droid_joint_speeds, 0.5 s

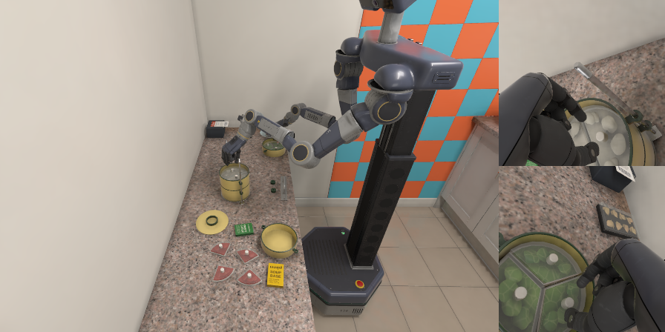R joints 76 -13 -34 104 2 -57 -16, 373 -379 70, 0 0 -100, 87 -50 0, 16, tips 15 25 124, 15 68 125, 6 44 75, -10 40 66, -21 39 60. L joints -6 52 -51 58 3 -83 73, 610 4 169, 0 0 -100, -91 -41 0, 16, tips 15 -25 124, 15 -69 125, 7 -43 74, -10 -40 66, -22 -39 60. Torso joints 711. Base. Camera 474 1012 872, 4 -81 -58, -100 -3 -3

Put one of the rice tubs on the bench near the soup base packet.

[0.00, 0.00, 0.00, 0.00, 0.00, 0.00, 0.00, 0.83, 0.000, 0.000, 0.000, 0.000, 0.000, 0.000, 0.000, 0.000, 0.000, 0.000, 0.000, 0.000, 0.000, 0.000, 0.000, 0.00, -0.02, 0.00, -0.03, -0.01, 0.04, 0.01, 0.83, 0.000, 0.000, 0.000, 0.000, 0.000, 0.000, 0.000, 0.000, 0.000, 0.000, 0.000, 0.000, 0.000, 0.000, 0.000, 0.000, 0.000, 0.000, 0.000]
